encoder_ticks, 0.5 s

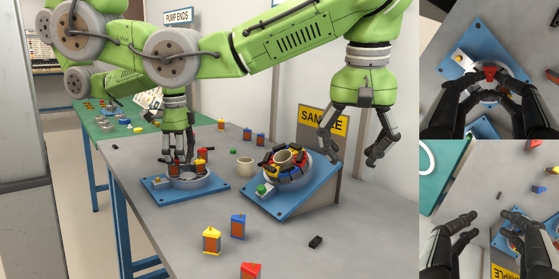R joints 45 -20 83 51 127 150 -54, 391 -462 1077, 11 9 -99, -65 76 0, 40, tips 18 -28 147, 18 28 147, -18 28 147, -18 -28 147. L joints -57 -34 50 92 132 130 53, 250 -56 948, 5 -5 -100, 72 69 0, 10, tips 18 14 146, 18 -12 144, -18 -5 142, -18 5 142. Torso joints 848. Base. Camera -62 -785 1263, 46 83 -31, 88 -48 -1
2563,1823,2996,2628,3493,3753,1436,40,18,-28,147,18,28,147,-18,28,147,-18,-28,147,1402,1657,2613,3096,3553,3526,2653,10,18,14,146,18,-12,144,-18,-5,142,-18,5,142,848,0,0,2048

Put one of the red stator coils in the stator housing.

2563,1822,2996,2628,3494,3753,1437,41,18,-28,147,18,28,147,-18,28,147,-18,-28,147,1402,1664,2599,3093,3563,3511,2664,0,19,-14,130,18,24,121,-18,23,123,-18,-23,123,848,0,0,2048
